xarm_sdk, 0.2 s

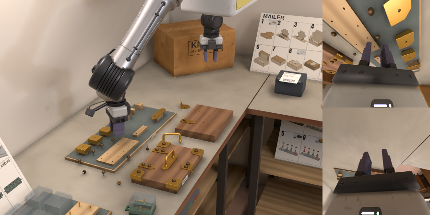R 197 -399 947, 0 0 -100, -86 -50 0, 30. L 289 234 866, 0 0 -100, 76 -65 0, 26. Base. Camera -539 1464 1648, 42 -80 -43, -89 -46 -1
right.set_servo_cartesian([197.3, -399.2, 947.4, -179.9, 0.2, -59.7])
right.set_gripper_position(269)
left.set_servo_cartesian([289.2, 234.1, 865.9, 179.9, 0.0, 49.7])
left.set_gripper_position(235)
base.move(0.0, 0.0, 0.0)

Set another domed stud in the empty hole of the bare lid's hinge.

right.set_servo_cartesian([196.9, -399.9, 947.4, -179.9, 0.2, -59.7])
left.set_servo_cartesian([292.3, 238.8, 865.8, 180.0, 0.0, 47.5])
